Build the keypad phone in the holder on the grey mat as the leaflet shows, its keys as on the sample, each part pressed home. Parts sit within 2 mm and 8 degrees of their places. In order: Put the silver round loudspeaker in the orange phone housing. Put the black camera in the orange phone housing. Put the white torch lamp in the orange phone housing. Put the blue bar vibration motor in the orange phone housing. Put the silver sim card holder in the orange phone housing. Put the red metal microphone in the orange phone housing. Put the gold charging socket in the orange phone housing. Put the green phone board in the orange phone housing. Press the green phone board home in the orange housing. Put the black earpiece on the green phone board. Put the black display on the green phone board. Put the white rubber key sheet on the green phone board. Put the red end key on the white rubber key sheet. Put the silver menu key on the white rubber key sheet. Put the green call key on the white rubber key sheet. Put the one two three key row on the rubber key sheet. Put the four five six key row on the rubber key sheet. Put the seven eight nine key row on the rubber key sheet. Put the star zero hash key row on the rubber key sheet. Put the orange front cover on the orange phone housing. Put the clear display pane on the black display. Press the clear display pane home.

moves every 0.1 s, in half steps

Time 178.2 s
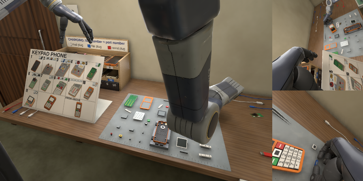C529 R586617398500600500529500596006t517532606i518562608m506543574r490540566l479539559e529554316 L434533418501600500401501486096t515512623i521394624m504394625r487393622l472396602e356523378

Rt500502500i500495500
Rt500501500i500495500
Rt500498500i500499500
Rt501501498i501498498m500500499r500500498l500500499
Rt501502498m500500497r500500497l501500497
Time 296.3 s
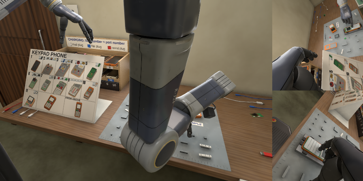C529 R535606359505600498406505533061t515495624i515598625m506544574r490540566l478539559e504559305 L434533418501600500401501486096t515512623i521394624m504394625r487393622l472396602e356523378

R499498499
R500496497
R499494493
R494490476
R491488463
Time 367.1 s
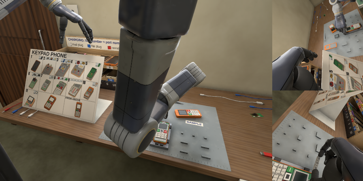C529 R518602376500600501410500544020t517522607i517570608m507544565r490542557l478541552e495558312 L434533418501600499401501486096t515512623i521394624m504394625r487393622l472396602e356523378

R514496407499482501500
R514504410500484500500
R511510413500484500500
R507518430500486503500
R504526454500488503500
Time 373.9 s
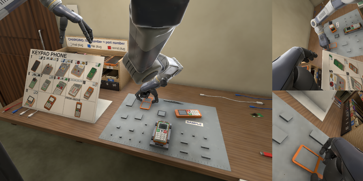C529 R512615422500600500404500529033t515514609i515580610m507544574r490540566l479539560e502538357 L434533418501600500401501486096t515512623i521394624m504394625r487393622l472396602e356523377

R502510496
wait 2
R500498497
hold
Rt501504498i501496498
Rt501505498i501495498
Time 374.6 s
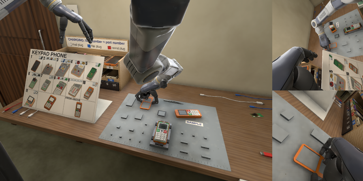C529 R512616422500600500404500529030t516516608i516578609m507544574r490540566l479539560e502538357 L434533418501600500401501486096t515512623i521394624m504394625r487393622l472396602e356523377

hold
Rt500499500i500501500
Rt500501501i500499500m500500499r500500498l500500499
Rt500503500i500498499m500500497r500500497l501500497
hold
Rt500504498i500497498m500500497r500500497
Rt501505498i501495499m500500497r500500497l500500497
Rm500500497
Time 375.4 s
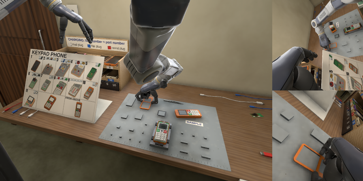C529 R512616422500600500404500529028t516518607i516577607m507544570r491540562l479539557e502538357 L434533418501600500401501486096t515512623i521394624m504394625r487393622l472396602e356523377

Rm500500497r499500497
R500498497t500504499m500500497r499500497l500501498
R500494497m500500497
R500486494
R502476487m500501498r500501499l500501499
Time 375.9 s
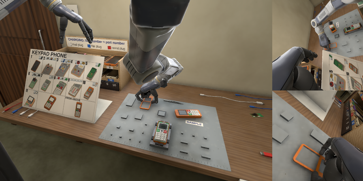C529 R512614421500600500404500529028t516518607i516577608m507544566r490540559l478540553e501538356 L434533418501600500401501486096t515512623i521394624m504394625r487393622l472396602e356523377

R503468476
R507466462
R510468448r500502499
R514474434
R517478426e478526460
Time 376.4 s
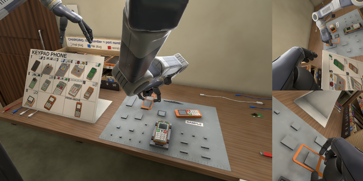C529 R514606410501600500404500529028t516518607i516577608m507545564r490542557l478541553e494544348 L434533418501600499401501486096t515512623i521394624m504394625r487393622l472396602e356523377

R519482419e481526458
R519484413e487528450
R520490411e495528443
R518496409e499526442
R518502412
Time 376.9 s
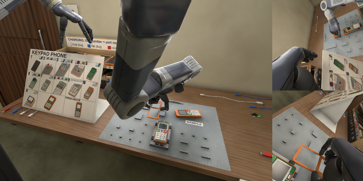C529 R519602387501600500404500529028t516518607i516577608m507545564r490543557l478541553e491552332 L434533418501600499401501486096t515512623i521394624m504394625r487393622l472396602e356523378

R519506419
R516510427
R512514436
R509518447
R505520458e508508461
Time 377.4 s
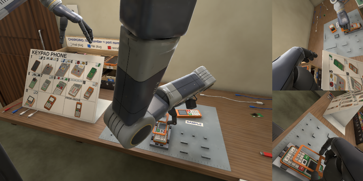C529 R523606369500600500404500529028t516518607i516577608m507545564r490543557l478541553e494558315 L434533418501600500401501486096t515512623i521394624m504394625r487393622l472396602e356523378

R503516473e506504476
R501512486
hold
R500502497
hold
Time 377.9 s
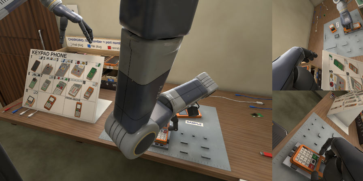C529 R524608365500600500404500529028t516518607i516577608m507545564r490543557l478541553e495558311 L434533418501600500401501486096t515512623i521394624m504394625r487393622l472396602e356523378

hold
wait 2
R499500496
R499502496500498500500
R499504496
R499506496
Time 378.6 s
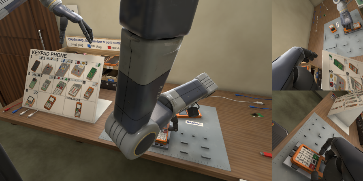C529 R524609365500600500404500528028t516518607i516577608m507545564r490543557l478541553e495558311 L434533418501600500401501486096t515512623i521394624m504394625r487393622l472396602e356523378

hold
hold
hold
R501500499500498500500
R501502499500496500500
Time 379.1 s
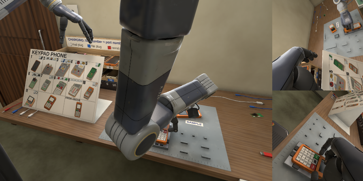C529 R524610365500600500404500527028t516518607i516577608m507545564r490543557l478541553e495558311 L434533418501600500401501486096t515512623i521394624m504394625r487393622l472396602e356523378

hold
R500502497
R500504497
R500504497
R500504497
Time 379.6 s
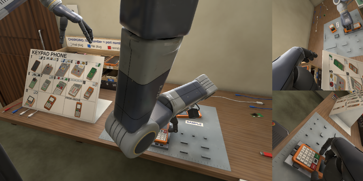C529 R524610365500600500404500526028t516518607i516577608m507545564r490543557l478541553e495558312 L434533418501600500401501486096t515512623i521394624m504394625r487393622l472396602e356523378

R500506497t499503499i500496499
R500506497t500501500i500499500
Rt500499500i500501500
Rt500498501i500502501
Rt499496503i499504504
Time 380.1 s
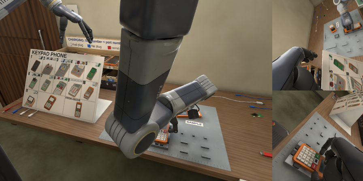C529 R524611365500600500404500526030t516517607i516578608m507545564r490543557l478541553e495558312 L434533418501600500401501486096t515512623i521394624m504394625r487393622l472396602e356523378

hold
hold
Rm500499504r500500502l500499502
R500496497i500499499m500499506l500499504
R499480496m500499507r500497504
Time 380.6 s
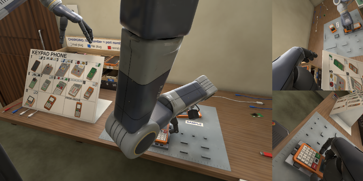C529 R524611365500600500404500526034t515513610i515580611m507544569r490542559l478540555e495558311 L434533418501600500401501486096t515512623i521394624m504394625r487393622l472396602e356523378

R499466496m500500506r500498504l500500503
R500474494r500499503
R500490497r500500502l501500502
Rr500500502
Rr500500502
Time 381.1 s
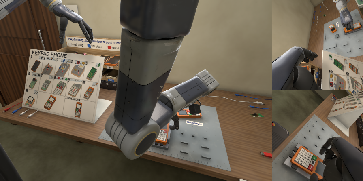C529 R524606364500600500404500526034t515513610i515580610m507544573r490540564l479540558e495558311 L434533418501600500401501486096t515512623i521394624m504394625r487393622l472396602e356523378

Rm500500501r500500502l500499501
Rr500500502
R504492496500500497500t500496507i500508512
R516480494499500493500t500488514i500515515l501500501
R532480491498500491500t500483513i500517512
R549486489t499487508
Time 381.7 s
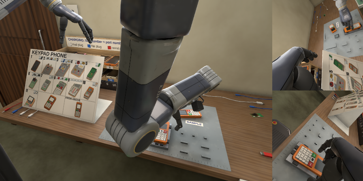C529 R528603363504600499404505526052t515502622i515595625m507544574r490540566l479539560e495558313 L434533418501600500401501486096t515512623i521394624m504394625r487393622l472396602e356523378

R549494489t502493502
R536500492t500497500
R520504496
R507510496
R501512499
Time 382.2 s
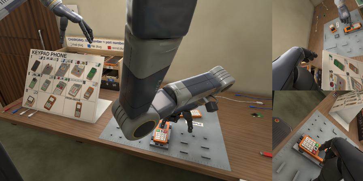C529 R536604362505600499404505526062t515495624i515599625m507544574r490540566l479539560e497557322 L434533418501600500401501486096t515512623i521394624m504394625r487393622l472396602e356523378

R499514499
R499510499
R500504497
R501494499
R504476499e507502493
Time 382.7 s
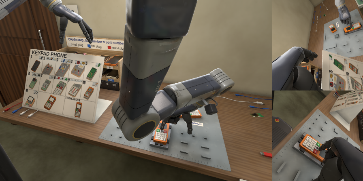C529 R536605362504600499404505526062t515495624i515599625m507544574r490540566l479539560e497557322 L434533418501600500401501486096t515512623i521394624m504394625r487393622l472396602e356523378

R503472497e515506481
R500486494e510506484
R499496496
hold
hold
hold
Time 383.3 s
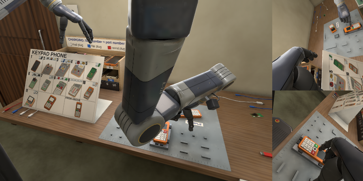C529 R536601362505600498404505526062t515495624i515599625m507544574r490540566l479539560e499558319 L434533418501600500401501486096t515512623i521394624m504394625r487393622l472396602e356523378

hold
R499500499
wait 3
R497494518t500509500i500491500
R493490541501502501500t500512496i500488495
R485494564t500513492i500489493
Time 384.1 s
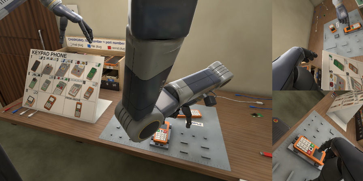C529 R535601366504600499404504527050t515502624i515590625m507544574r490540566l479539560e499557322 L434533417501600500401501486096t515512623i521394624m504394625r487393622l472396602e356523378

R481500581500502503500t501513484i501488483
R480506589501502504500t501510486i501490486
R483512590503502503500t499503498i500498499l500500499
R485522586501502501500t499509497i500493499m500500497r500500498l500500498e506472561
R487530579503502503500t499500500i500499499m499500500r500499500l500499500
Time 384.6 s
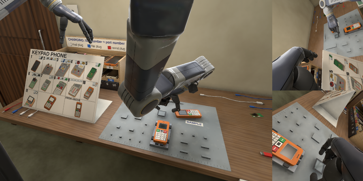C529 R530604391501600499404502528031t515516612i515579614m507544574r490540566l479539559e500551339 L434533418501600500401501486096t515512623i521394624m504394625r487393622l472396602e356523378

R490536555t500508496i501491493m500500498r500500498l500500499
R493538528501502501500t501511497i502489494m500500497r500500497l500500498
R497530508t501499498i500502499m500500501r500500501l500500501
R500518500t501495498r500500502
Rr500500502l500500502
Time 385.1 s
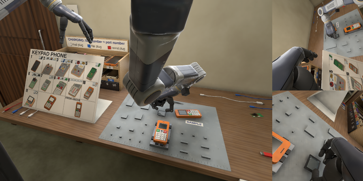C529 R529612399500600499404500530023t516521607i516573608m506544573r490540565l479539559e502548344 L434533418501600500401501486096t515512623i521394624m504394625r487393622l472396602e356523377

R500502497r500500501
hold
hold
R500506494
R501512492
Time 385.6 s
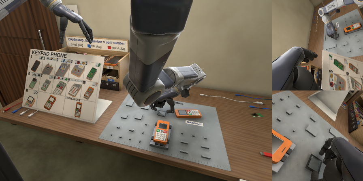C529 R528614399500600499404500530027t516518606i516576608m506544574r490540566l478539560e503548343 L434533418501600500401501486096t515512623i521394624m504394625r487393622l472396602e356523378

R499512493
R499508496
R500504497
hold
hold
Rt500504500i500495500
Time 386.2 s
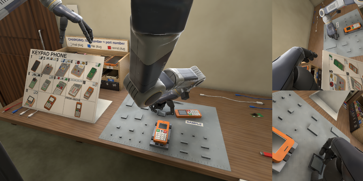C529 R528616398500600499404500530027t516518606i516576608m506544574r490540566l478539560e503549343 L434533418501600500401501486096t515512623i521394624m504394625r487393622l472396602e356523378

Rt500505500
Ri501495500
Ri501495500
Rt500497500i500499499
Rt500500499i500497498m500500499r500501499l501500499
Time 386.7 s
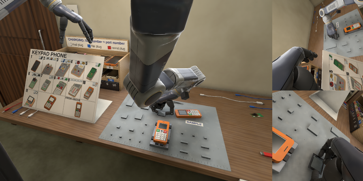C529 R528615398500600499404500530022t516520607i517571608m506544574r490540566l478539560e503549343 L434533418501600500401501486096t515512623i521394624m504394625r487393622l472396602e356523378

Rt500502499i500497498m500500497r500500497l501500497
Rt500504499i500496499
Ri501495499m500500497r500500497
Rm500500497r500500497l500500497
Rm500500497r500500497
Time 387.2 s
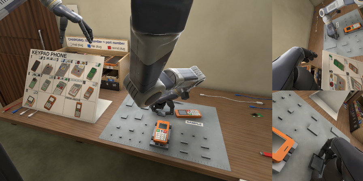C529 R528615398500600499404500530022t517521607i517571608m506544570r490540562l479539556e503549343 L434533418501600500401501486096t515512623i521394624m504394625r487393622l472396602e356523378

Rm500500497r500500497
R500490497m500500497r500501497l500501498
R499478493
R495464483m500500497
R495456470r499501499l500501499
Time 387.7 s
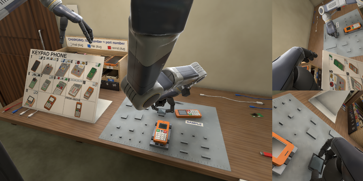C529 R528610396500600500404500530022t517521607i517571608m506544565r490541558l479540553e501550341 L434533418501600499401501486096t515512623i521394624m504394625r487393622l472396602e356523378

R493458450
R490466431e476520452
R491480423e480522441
R492492422e489522433
R493506429e496520435
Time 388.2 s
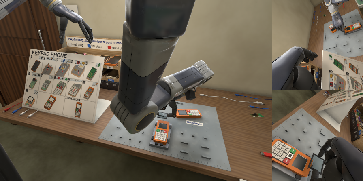C529 R525603378500600500405500530022t517521607i517571608m506544564r490541558l478541552e496555326 L434533418501600500401501486096t515512623i521394624m504394625r487393622l472396602e356523378

R495518443
R498522464
R498518483
R499512493
hold
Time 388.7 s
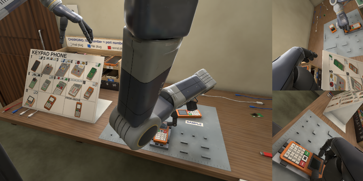C529 R525608371500600499404500530022t517521607i517571608m506544564r490541558l478541552e497558316 L434533418501600500401501486096t515512623i521394624m504394625r487393622l472396602e356523378

R500500497
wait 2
R500506497
R503510497500498500500
R503508497
hold
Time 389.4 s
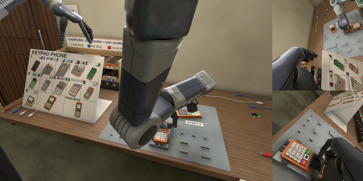C529 R525610371500600499404500529022t517521607i517571608m506544564r490541558l478541552e497558317 L434533418501600500401501486096t515512623i521394624m504394625r487393622l472396602e356523378

hold
hold
Rt500501499i500497499
Rt500500499i500499500
Rt500498500i500502500
Rt499497500i500503500
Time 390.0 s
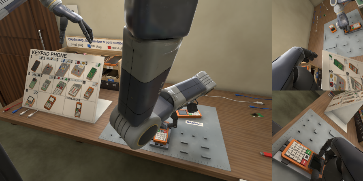C529 R525610371500600499404500529023t517520606i517572608m506544564r490541558l478541552e497558317 L434533418501600500401501486096t515512623i521394624m504394625r487393622l472396602e356523378

Ri500504500m500500501
Rt500499500m500499505r500500502l500500502
R500494497m500500506l500499503
R500484497i499500500m500500506r500499506
R504474496500500497500t499493506i498508507m500500505l500499502
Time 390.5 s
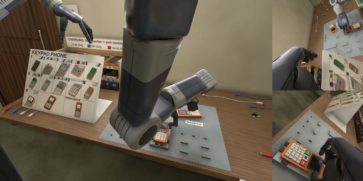C529 R525607371500600499404500529026t516518607i516575608m506544571r490541562l478540555e497558317 L434533418501600500401501486096t515512623i521394624m504394625r487393622l472396602e356523378

R516466494499500493500t499489513i498516517r500499505l500500502
R532468488498500491500t499480517i499520516r500500502
R548482484t500483512m500500501r500500502l501500502
R551494485i501506502
R538500488t500497501i501503500l501500502
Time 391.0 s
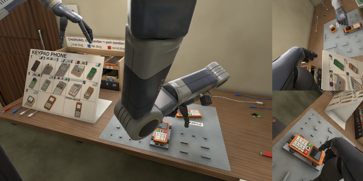C529 R536602368504600499404505529059t516496625i515597626m506543574r490540566l478540558e498557322 L434533418501600500401501486096t515512623i521394624m504394625r487393622l472396602e356523378

R519500491t499498500i500502500
R506500495l500500501
Rl500499501
hold
hold
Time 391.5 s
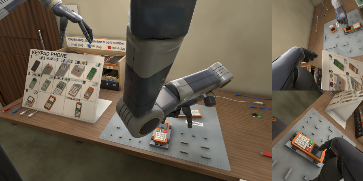C529 R537602367505600498404505529061t515495625i515599626m506543574r490540566l478539560e499557324 L434533418501600500401501486096t515512623i521394624m504394625r487393622l472396602e356523378

R500508497
R502516496
R502516496
R499514496
R499508496
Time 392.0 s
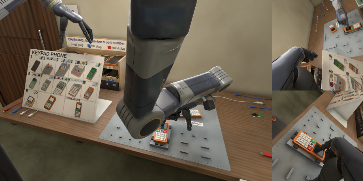C529 R537605367504600499404504529062t515495625i514599625m506543574r490540566l478539560e500557323 L434533418501600500401501486096t515512623i521394624m504394625r487393622l472396602e356523378

R500502497
R501486499
R501472499i501499500e496496511
R500476497e495496510
hold
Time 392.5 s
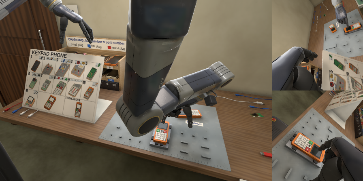C529 R537601367505600498404505529061t515495625i515598625m506543574r490540566l478539560e499556324 L434533418501600500401501486096t515512623i521394624m504394625r487393622l472396602e356523378

R500498497
hold
R501498499t501496499i500505499
R506490498501500499500t501493498i500507498e513504488
R506482495e524510470
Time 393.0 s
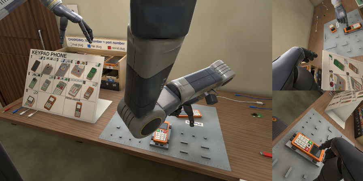C529 R538600367505600499404505529068t515490623i515604624m506543574r490540566l478539560e500557323 L434533418501600499401501486096t515512623i521394624m504394625r487393622l472396602e356523378

R505480493t500496499e530510465
R506480495e535508467
R502482493e535506464
R499482493e533504465
R502482493e533500471
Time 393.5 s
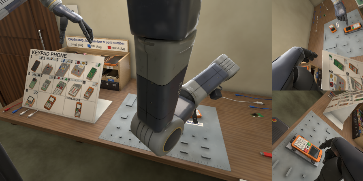C529 R539595366505600499404505529072t515488623i515605623m506543574r490540566l478539560e509559313 L434533418501600500401501486096t515512623i521394624m504394625r487393622l472396602e356523378

R505480493e531498475
R503480495e533498476
R504482489499502501500e528498475
R516484475500516503500e511500477
R525482465501528501500e493502480
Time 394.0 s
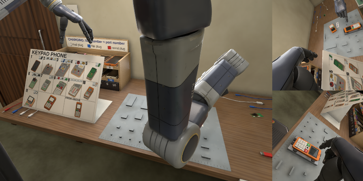C529 R542590362504600498407504537072t515488623i515605623m506543574r490540566l478539560e515558306 L434533418501600499401501486096t515512623i521394624m504394625r487393622l472396602e356523378

R527482461501534501500e487502482
R527484461501534501500e487502482
R528484462501534501500e488502487
R526482463500534500500e488500489
R526482463500534500500e488500489
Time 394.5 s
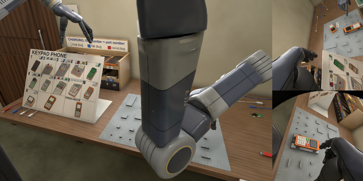C529 R549585352503600498424503565072t515488623i515605623m506543574r490540566l478539560e511559302 L434533418501600500401501486096t515512623i521394624m504394625r487393622l472396602e356523378

R526482463501534501500e491500492
R526482463501534501500e490500495
R526482463501534501500e492500497
R528484462500534500500e493500498
R528486459500534500500
